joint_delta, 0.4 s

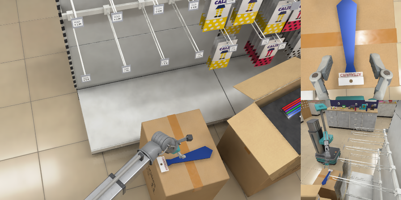R joints 60 137 131 -20 -60 -144, 422 -761 649, -1 -58 -81, -100 1 0, 57. Torso joints 308. Camera -122 -340 2102, 49 -21 -84, -29 -95 7

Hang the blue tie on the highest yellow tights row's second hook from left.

T452
